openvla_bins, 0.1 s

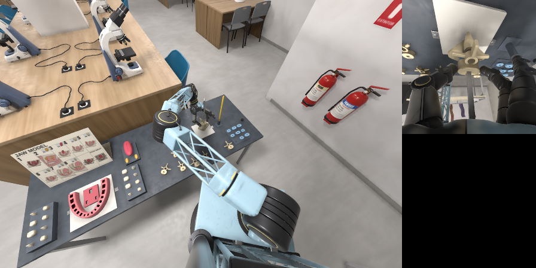R 18 -100 1104, 37 76 53, 79 -56 25, 50, tips 0 -38 176, 30 100 174, 0 35 178, -30 95 176. Camera 1000, 0 -54 -84

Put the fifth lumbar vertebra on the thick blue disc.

128 128 128 128 128 128 95 128 124 128 128 130 127 128 131 128 128 130 127
